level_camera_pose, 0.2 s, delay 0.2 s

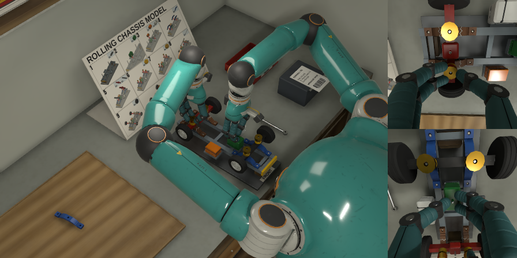R 112 1204 1071, -1 100 0, -62 -1 -79, 5, tips 0 -11 146, 12 11 147, -12 11 146. L -16 1198 1132, 0 100 0, 74 0 -67, 11, tips 0 14 144, 12 -15 146, -12 -13 146. Base. Camera 1315, -1 74 67, 100 1 0
R528801518499600500438499421005t500500500i500500500m500500500 L496799533500600500574500433011t500500500i500500500m500500500 B500500500

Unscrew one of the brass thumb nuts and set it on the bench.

R528804518500600500438500421011t500497502i500505502m500500501 L496799534500600500599500489000t500478489i500520491m500516492
